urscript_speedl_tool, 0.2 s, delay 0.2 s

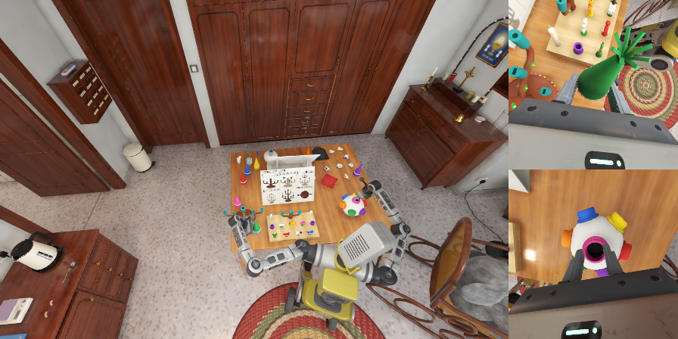R 685 1328 825, -12 97 22, 88 0 48, 35. L -47 1350 606, 61 79 10, 15 0 -99, 52. Base. Camera 1517, -3 77 64, 100 4 0

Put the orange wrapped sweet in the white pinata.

speedl(in_tool([-0.002, 0.001, -0.011, 0.00, 0.00, 0.00]), a=5) # right
rq_move(158) # right
speedl(in_tool([0.000, 0.000, 0.000, 0.00, 0.00, 0.00]), a=5) # left
rq_move(158) # left
set_base([0.000, 0.000, 0.00])
